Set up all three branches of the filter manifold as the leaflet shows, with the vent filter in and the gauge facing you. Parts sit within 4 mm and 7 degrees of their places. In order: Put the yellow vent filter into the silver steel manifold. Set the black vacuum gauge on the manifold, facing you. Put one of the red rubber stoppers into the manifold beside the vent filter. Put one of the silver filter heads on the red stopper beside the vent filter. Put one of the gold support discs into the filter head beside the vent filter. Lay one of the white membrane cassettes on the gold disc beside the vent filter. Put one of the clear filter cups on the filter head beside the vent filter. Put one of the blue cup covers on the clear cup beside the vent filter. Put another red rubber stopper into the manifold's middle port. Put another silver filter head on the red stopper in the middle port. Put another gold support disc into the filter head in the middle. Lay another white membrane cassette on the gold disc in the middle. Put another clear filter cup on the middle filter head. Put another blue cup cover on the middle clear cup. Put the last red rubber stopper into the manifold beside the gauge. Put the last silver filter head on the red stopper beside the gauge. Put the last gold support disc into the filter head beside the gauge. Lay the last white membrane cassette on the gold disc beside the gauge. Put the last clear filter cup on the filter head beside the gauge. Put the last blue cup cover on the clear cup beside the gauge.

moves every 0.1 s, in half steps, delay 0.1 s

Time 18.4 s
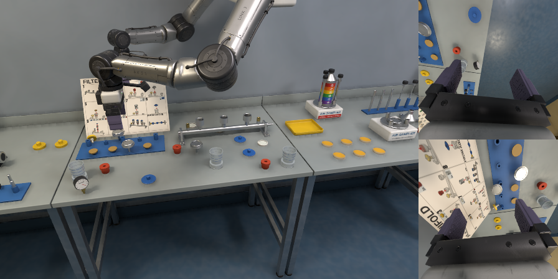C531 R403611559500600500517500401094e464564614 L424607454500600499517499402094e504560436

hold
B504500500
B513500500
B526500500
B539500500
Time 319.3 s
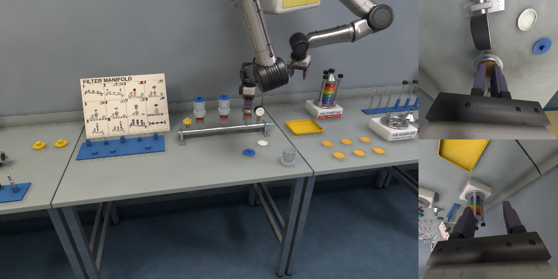C531 R607617587523591535417500555053e675551572 L544649567500600500483500401014e550582488

hold
L500502500
L500504500
hold
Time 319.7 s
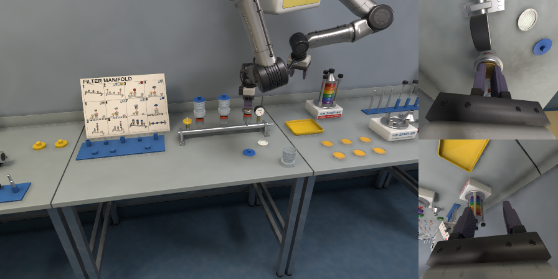C531 R607617587523591535417500555053e675551572 L544649567500600500483500401014e550582488

L500502500
hold
L498504501
hold
L500500500
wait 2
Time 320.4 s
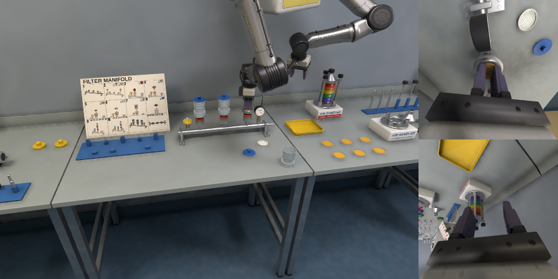C531 R607617587523591535416500555053e675551572 L544650567500600500483500401014e550582488

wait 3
L501486497
L501474490500502500500
L507476472
L514486454500500500540
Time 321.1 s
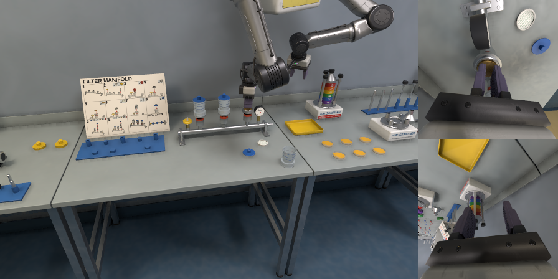C531 R607617588523591535417500555053e675551572 L544647566500600500483500402014e551581487

L522498437500500500540
L530508430500500500540
L539522429500500500540
L546534434500500500540e503472456
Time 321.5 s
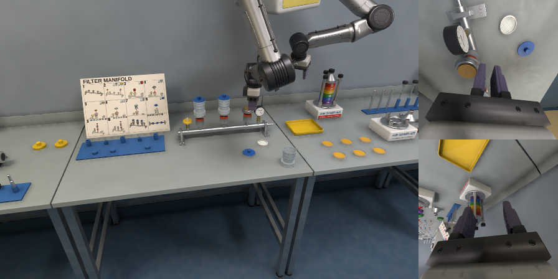C531 R607617587523591535417500555053e675551572 L549646553500600500482500402014e553575475

L548546445500500500540
L542556458500500500535
L531568474
L520576487
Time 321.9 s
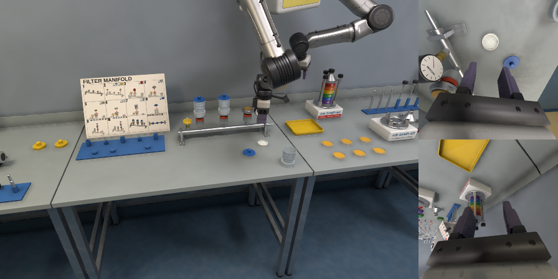C531 R607617587523591535417500555053e675551572 L559656541499600500482500402048e554571469

L509580499
L501578506e484532543
L499564506
L498548504
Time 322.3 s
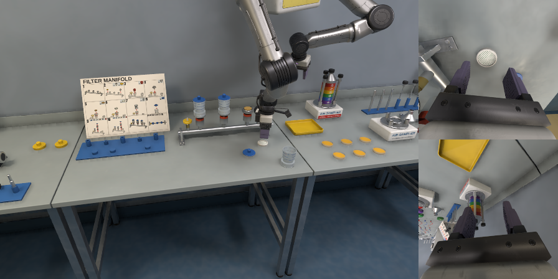C531 R607617587523591535417500555053e675551572 L562673540499600500482500402065e553576477

L501534502
L500526500
L500518500
L498512501
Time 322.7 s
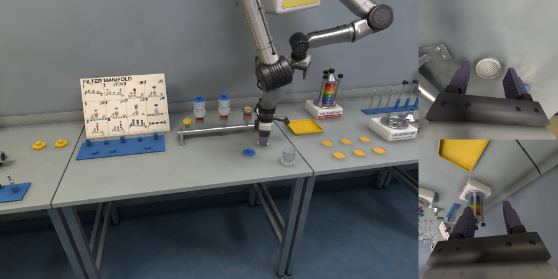C531 R607617587523591535417500555053e675551572 L561682540500600500482500402065e552579482

hold
L500502500
hold
hold
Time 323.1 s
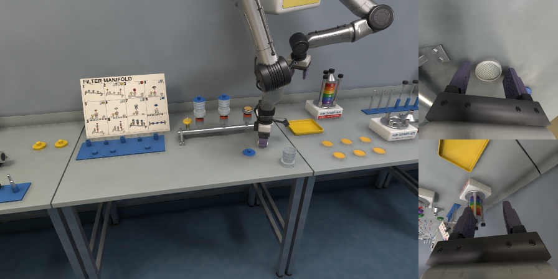C531 R607617587523591535417500555053e675551572 L561684541500600500482500402065e551580483

L500504500
L500506500500500500497
L498506501500500500507
L498504501
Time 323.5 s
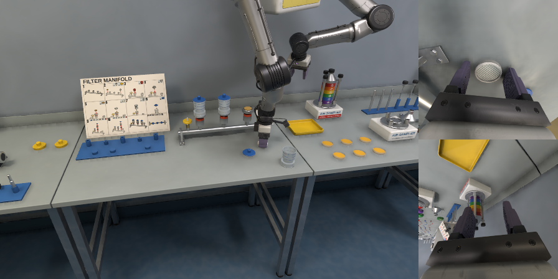C531 R607617587523591535416500555053e675551572 L561684541500600500482500402065e551580484

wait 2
L500500500500500500496
hold
L500500500500500500496
hold
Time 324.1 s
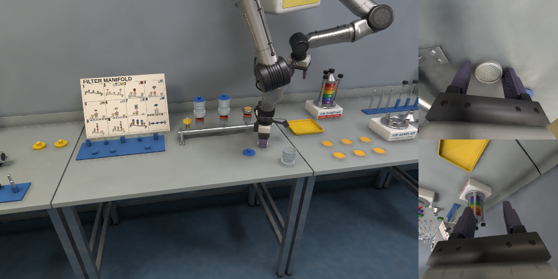C531 R607617587523591535416500555053e675551572 L561685541500600500482500402059e551580484

L500500500500500500496
hold
L500500500500500500496
L500500500500500500505
hold
L500500500500500500505
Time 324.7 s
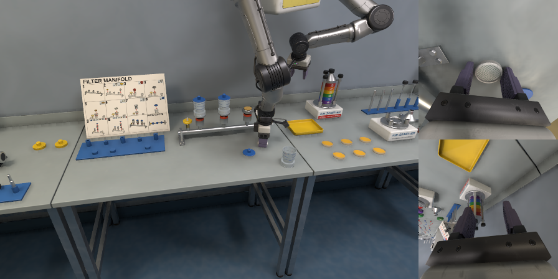C531 R607617587523591535417500555053e675551572 L561685541500600500482500402054e551580484

hold
L500500500500500500505
hold
hold
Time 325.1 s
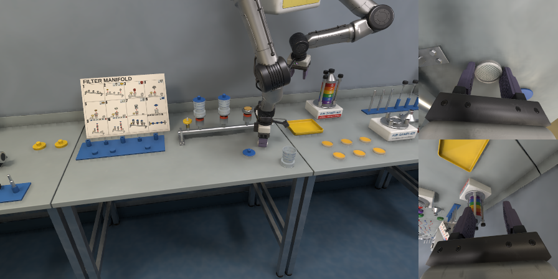C531 R607617587523591535417500555053e675551572 L561685541500600500482500402049e551580484

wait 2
L500486500
L500468500
L501450497
L498438497e504480460
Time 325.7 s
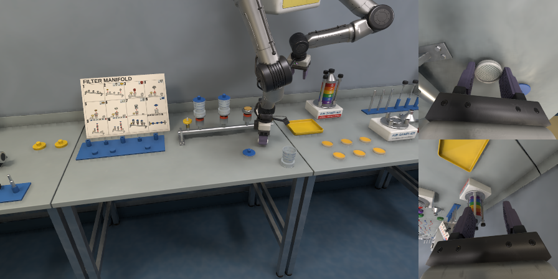C531 R607617587523591535417500555053e675551572 L561680541500600500482500402049e552579482

L495424496
L491412496
L487412498
L481420507e498480471
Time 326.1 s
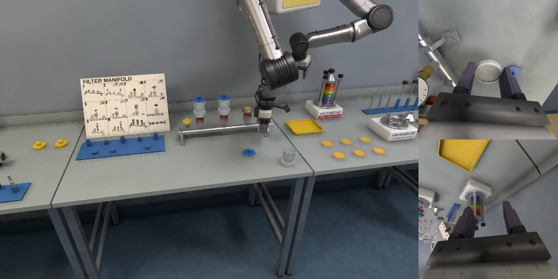C531 R607617587523591535417500555053e675551572 L560662540500600500482500402049e553573472

L470432523
L461442540
L458454558
L457466568
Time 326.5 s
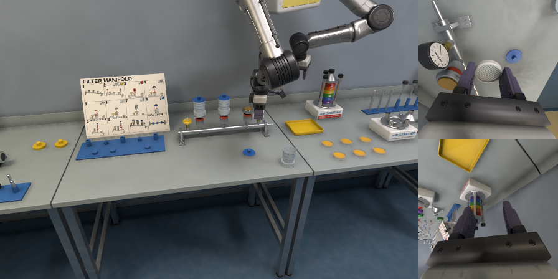C531 R607617587523591535416500555053e675551572 L553648546500600500482500402049e553571469

L461480573
L468492571e490536560
L479502557
L488508542
